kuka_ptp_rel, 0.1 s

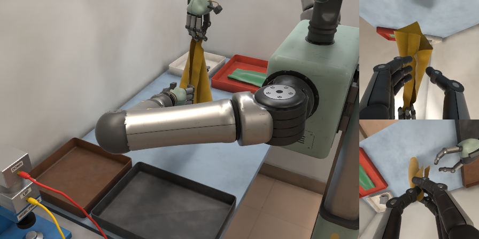R joints 153 31 -136 107 -70 46 78, 491 -233 425, 0 0 -100, 29 96 0, 0, tips 0 -3 145, 23 -5 144, 0 11 150, -23 -1 144. L joints 84 34 -112 110 4 1 -14, 508 -133 239, 17 -94 -31, 98 18 0, 27, tips 0 23 144, 23 -22 146, 0 -22 147, -23 -22 147. Torso joints 776. Base. Camera -63 920 933, 40 -72 -56, -88 -48 0

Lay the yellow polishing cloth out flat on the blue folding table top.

L: PTP_REL {A1 -0.32, A2 -0.94, A3 0.06, A4 -0.62, A5 0.15, A6 -0.35, A7 0.05}
L: GRIP(23.3)
L: SET_thumb({thumb_x 0.0, thumb_y 4.8, thumb_z 2.3})
L: SET_index({index_x 0.0, index_y -1.5, index_z 1.2})
L: SET_middle({middle_x 0.0, middle_y -2.5, middle_z 1.2})
L: SET_ring({ring_x 0.0, ring_y -1.6, ring_z 1.2})
